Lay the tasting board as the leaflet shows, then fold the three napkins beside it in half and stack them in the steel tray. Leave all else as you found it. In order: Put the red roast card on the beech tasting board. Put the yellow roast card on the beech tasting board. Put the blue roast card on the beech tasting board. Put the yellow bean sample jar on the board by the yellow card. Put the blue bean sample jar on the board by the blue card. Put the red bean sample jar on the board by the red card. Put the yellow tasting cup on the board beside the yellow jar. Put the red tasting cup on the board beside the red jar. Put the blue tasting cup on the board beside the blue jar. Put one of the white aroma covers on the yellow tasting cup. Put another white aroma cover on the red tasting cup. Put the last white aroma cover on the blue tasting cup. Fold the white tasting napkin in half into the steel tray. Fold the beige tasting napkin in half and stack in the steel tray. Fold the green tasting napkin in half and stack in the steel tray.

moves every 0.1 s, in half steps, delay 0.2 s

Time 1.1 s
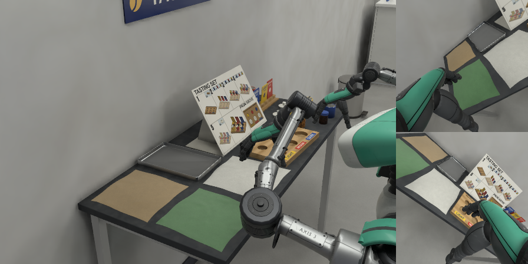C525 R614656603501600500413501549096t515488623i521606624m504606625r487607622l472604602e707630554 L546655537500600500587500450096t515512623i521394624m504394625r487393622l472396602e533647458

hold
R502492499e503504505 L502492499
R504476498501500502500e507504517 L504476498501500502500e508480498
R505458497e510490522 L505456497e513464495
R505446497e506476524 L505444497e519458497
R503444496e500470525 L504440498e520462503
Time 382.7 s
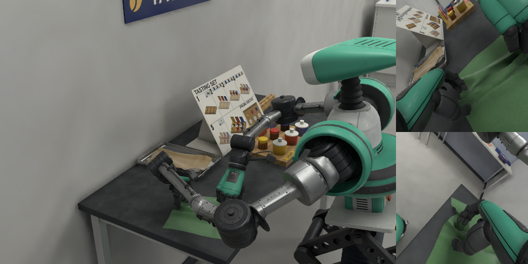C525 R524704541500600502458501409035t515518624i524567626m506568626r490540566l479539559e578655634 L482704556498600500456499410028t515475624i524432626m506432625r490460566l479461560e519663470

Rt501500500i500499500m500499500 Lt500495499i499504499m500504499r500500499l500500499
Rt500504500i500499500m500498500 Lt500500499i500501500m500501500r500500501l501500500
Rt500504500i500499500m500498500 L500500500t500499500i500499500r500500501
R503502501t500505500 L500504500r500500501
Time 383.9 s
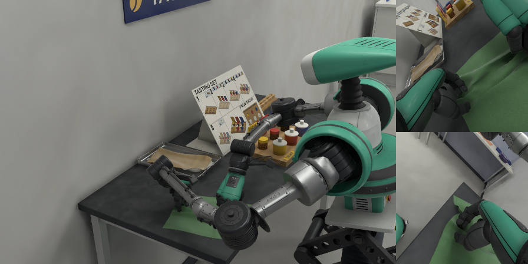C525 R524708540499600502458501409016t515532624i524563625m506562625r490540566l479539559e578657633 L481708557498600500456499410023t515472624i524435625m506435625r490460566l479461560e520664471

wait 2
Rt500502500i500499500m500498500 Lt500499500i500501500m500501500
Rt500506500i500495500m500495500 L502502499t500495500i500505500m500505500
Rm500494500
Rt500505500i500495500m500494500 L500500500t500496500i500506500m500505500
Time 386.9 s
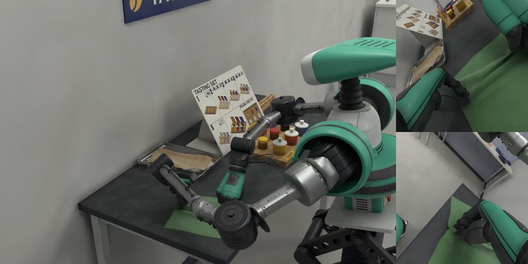C525 R524705540499600502458501409000t513542624i524548625m502549625r490542556l478541551e578655634 L482705557498600500456499410000t515461625i523451625m508450626r491460557l479460552e520664471

R501470497500502500500 L503472505e494486501
R500470496 L502472504501502502500l500499500
R500474496 L503474501
R499482498 L503480501
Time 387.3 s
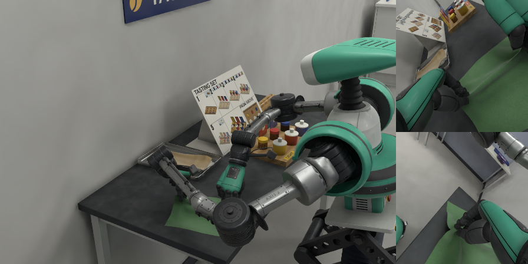C525 R524699540499600502457501410000t513542624i524549625m502549625r490543556l478542551e577652634 L482699558497600501456499410000t515461625i523451625m508450626r490458556l478459551e518662471

R500490500 L503488501
hold
hold
hold
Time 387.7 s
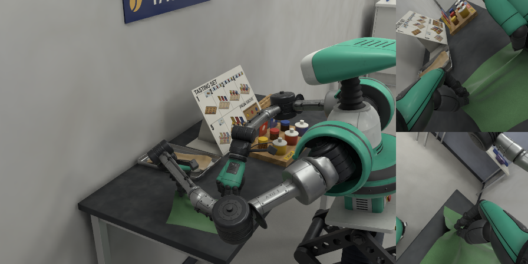C525 R524695539499600502456501410000t513542624i524549625m502549625r490543556l478542551e576651634 L482695558496600501455499411000t515461625i523451625m508450626r490458556l478458551e518660471

hold
hold
R500498500 L500498500
R500492500500502500500 L501492502501502502500
R500482500 L504484503
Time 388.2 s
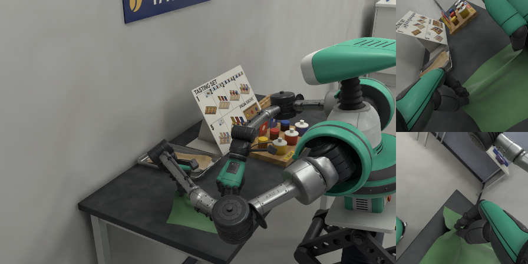C525 R524695539499600502456501410000t513542624i524549625m502549625r490543556l478542551e576651634 L482695558497600501455499411000t515461625i523451625m508450626r490458556l478458551e518660471

R502472499501502502500 L505472504501502502500
R501464497501502502500 L505462504502502504500
R502462499501502502500 L505458509502502504500
R503460501500502500500 L505458509502502504500
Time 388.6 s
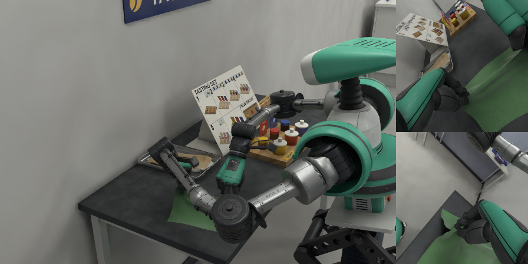C525 R524692539499600502455501411000t513542624i524549625m502549625r490543556l478542551e576649634 L483692558496600502454499411000t515461625i523451625m508450626r490458556l478458551e518660471

R505462504500504500500 L508462511502504504500
R507466510 L512464514502504504500
R508466514501502502500e508476514 L512466518502502504500
R508468519501502502500 L512468523503502505500
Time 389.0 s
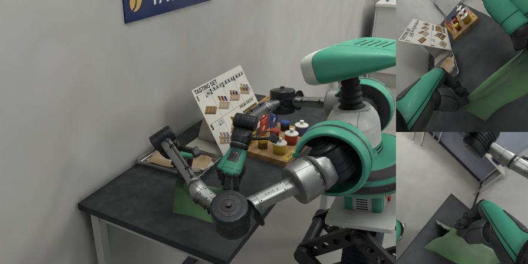C525 R524684539498600502454501411000t513542624i524549625m502549625r490543556l478542551e576646634 L484683560493600503452500412000t515461625i523451625m508450626r490458556l478458551e516658472

R510470522501504502500 L514470526503504505500
R512472523 L515474528503504505500
R513470525501502502500 L515474528503502505500
R515472524503502501500 L515474528503502505500
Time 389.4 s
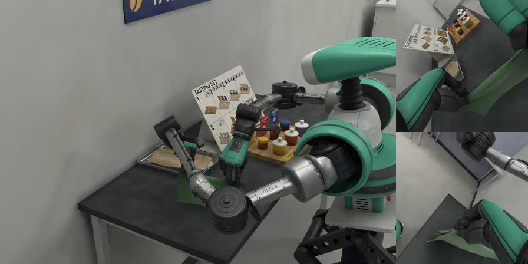C525 R526677543497600503452501412000t513542624i524549625m502549625r490543556l478542551e578642637 L486677565490599505450499413000t515461625i523451625m508450626r490458556l478458551e515656475

R513478520502502499500 L512480523
R509484513500502500500 L509488516501502502500
R504492507 L504494507
hold
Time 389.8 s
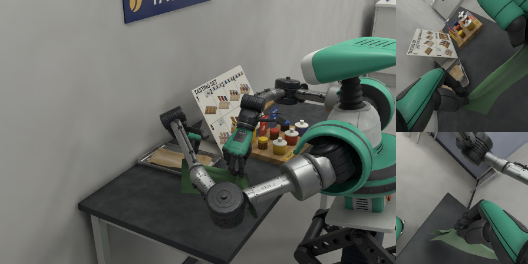C525 R529672548496600504450501413000t513542624i524549625m502549625r490543556l478542551e581639641 L489672571486599507449499414000t515461625i523451625m508450626r490458556l478458551e514655479

hold
hold
hold
hold
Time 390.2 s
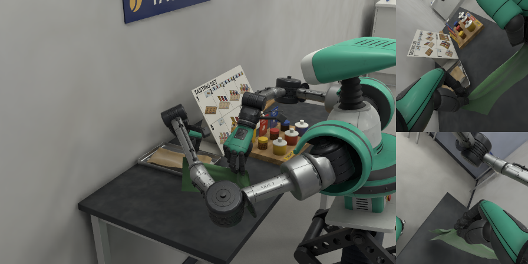C525 R529671549496600503450501413000t513542624i524549625m502549625r490543556l478542551e581639642 L489671572486599507449499414000t515461625i523451625m508450626r490458556l478458551e513655480

hold
hold
hold
hold
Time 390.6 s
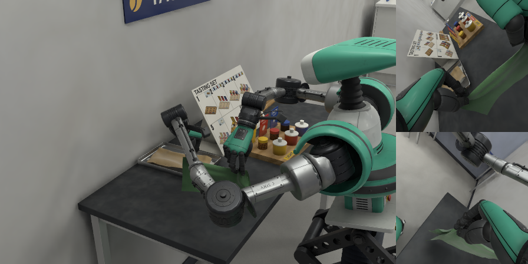C525 R529671549496600503450501413000t513542624i524549625m502549625r490543556l478542551e581639642 L489671572486599507449499414000t515461625i523451625m508450626r490458556l478458551e513655480

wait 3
B504499500
B511497500
B519496500
B525494499
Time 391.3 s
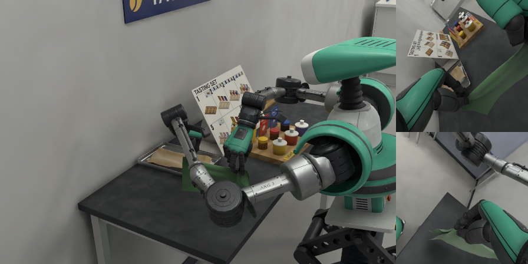C525 R529671549496600504450501413000t513542624i524549625m502549625r490543556l478542551e581639642 L489671572486599508449499414000t515461625i523451625m508450626r490458556l478458551e513655480

B530493499
B534492500
B536492500
B536491499
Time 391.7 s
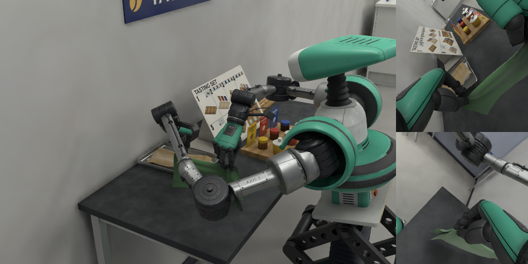C525 R520671557496600504450501414000t513542624i524549625m502549625r490543556l478542551e574639649 L480671580486599507449499414000t515461625i523451625m508450626r490458556l478458551e506655487

B534492499
B531493500
B526494500
B520495499
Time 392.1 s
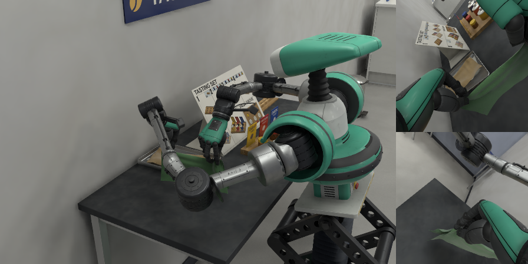C525 R509671568496600503450501414000t513542624i524549625m502549625r490543556l478542551e563639659 L469671591486599507449499414000t515461625i523451625m508450626r490458556l478458551e494655497

B513497499
hold
hold
hold
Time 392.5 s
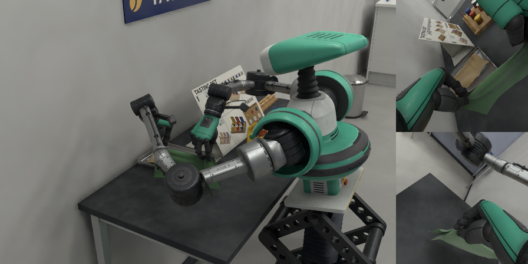C525 R503671573497600503449501414000t513542624i524549625m502549625r490543556l478542551e556639665 L463672596486599507448499414000t515461625i523451625m508450626r490458556l478458551e488655504

hold
hold
hold
hold
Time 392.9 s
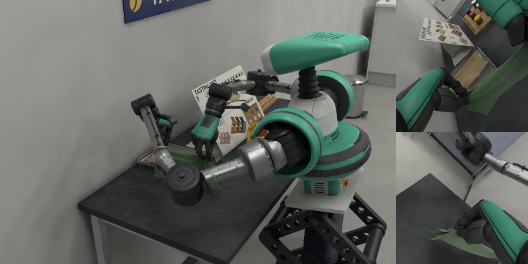C525 R504671573496600504449501414000t513542624i524549625m502549625r490543556l478542551e556639666 L464671596486599507448499414000t515461625i523451625m508450626r490458556l478458551e487655504

hold
hold
hold
hold
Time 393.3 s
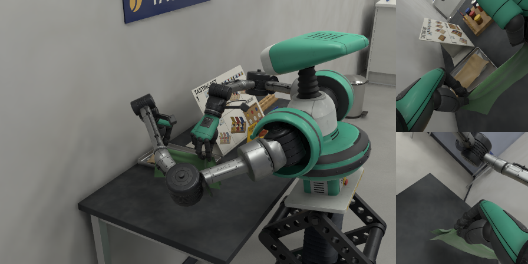C525 R504671573496600504449501414000t513542624i524549625m502549625r490543556l478542551e556639666 L464671596486599507448499414000t515461625i523451625m508450626r490458556l478458551e487655504

hold
R499498507 L501500506
R498498517 L501500518501502502500
R496500531500502500500 L500498534
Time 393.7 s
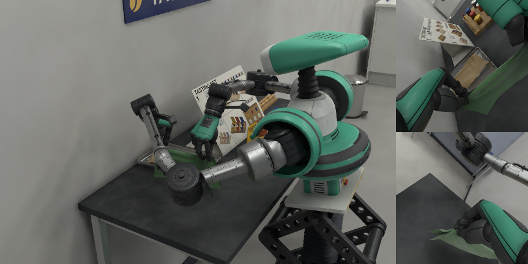C525 R503671573496600504450501414000t513542624i524549625m502549625r490543556l478542551e556639666 L464671596486599507448499414000t515461625i523451625m508450626r490458556l478458551e487655504

R496500543501504502500 L501498547502502504500
R494500548501504502500 L500498555502504504500
R495500550501504502500 L499498557502504504500
R498500551 L501498556502504504500
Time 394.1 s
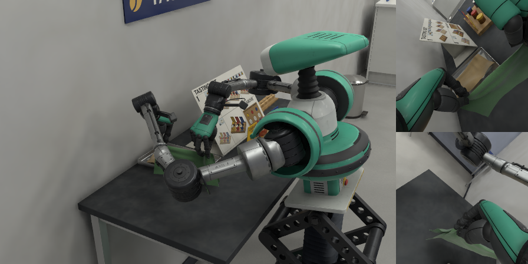C525 R503671580496600504448501415000t513542624i524549625m502549625r490543556l478542551e559640669 L464671603485598509447499415000t515461625i523451625m508450626r490458556l478458551e486655509

R498500551503504501500 L503496555505502504500
R497498549 L502496554505504504500
R498496547501504502500 L502498554503504505500
R497498549 L502500554503504505500
